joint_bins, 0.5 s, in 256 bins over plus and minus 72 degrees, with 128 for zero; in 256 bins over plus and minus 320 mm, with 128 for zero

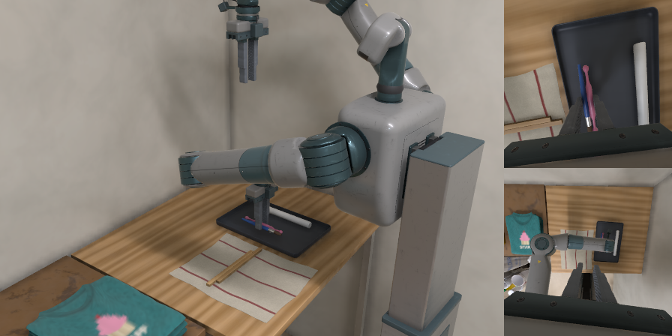R joints 136 7 -98 85 136 -93 76, 482 61 612, 0 0 -100, 0 -100 0, 26. L joints 72 9 -101 93 -109 77 -88, 522 -55 45, 0 -1 -100, 5 -100 1, 26. Torso joints 874. Base. Camera -514 1128 985, 61 -67 -42, -74 -68 0

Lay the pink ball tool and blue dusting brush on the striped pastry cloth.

128 128 128 128 128 128 128 52 129 128 129 129 129 129 128 45 128 128 128 128
